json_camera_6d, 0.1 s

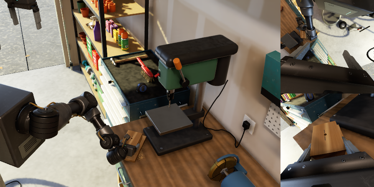R -57 283 1577, 30 -11 95, 94 19 -27, 88. L -473 -291 1168, 0 81 58, -92 -22 31, 110. Camera 1187, 0 -81 -58
{"right": {"position": [-0.057, 0.283, 1.577], "rotation": [0.152, -0.974, -0.166, 0.943, 0.193, -0.272], "gripper": 0.088}, "left": {"position": [-0.473, -0.291, 1.168], "rotation": [-0.383, 0.536, -0.752, -0.924, -0.224, 0.311], "gripper": 0.110}}

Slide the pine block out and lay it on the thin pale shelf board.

{"right": {"position": [-0.057, 0.284, 1.578], "rotation": [0.152, -0.974, -0.166, 0.943, 0.193, -0.272], "gripper": 0.110}, "left": {"position": [-0.473, -0.291, 1.168], "rotation": [-0.383, 0.536, -0.752, -0.924, -0.224, 0.311], "gripper": 0.110}}
